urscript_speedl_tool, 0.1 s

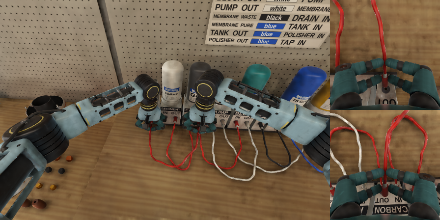R 127 478 366, 0 100 3, -99 0 15, 2, tips 19 -9 109, 19 10 109, -19 13 109, -19 -13 109. L -59 520 410, 0 100 3, -99 0 11, 2, tips 19 8 109, 19 -10 109, -19 -13 108, -19 13 108. Base. Head 0 45. Camera 567, 0 71 71, 100 0 0

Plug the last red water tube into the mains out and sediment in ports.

speedl(in_tool([0.000, 0.000, 0.000, 0.00, 0.00, 0.00]), a=5) # right
rq_move(255) # right
set_thumb([0.000, 0.000, 0.000]) # right
set_index([0.000, 0.000, 0.000]) # right
set_middle([0.000, 0.000, 0.000]) # right
set_ring([0.000, 0.000, 0.000]) # right
speedl(in_tool([-0.019, 0.013, 0.009, 0.00, 0.00, 0.00]), a=5) # left
rq_move(255) # left
set_thumb([0.000, 0.000, 0.000]) # left
set_index([0.000, 0.000, 0.000]) # left
set_middle([0.000, 0.000, 0.000]) # left
set_ring([0.000, 0.000, 0.000]) # left
set_base([0.000, 0.000, 0.00])
set_head([0.00, 0.00])
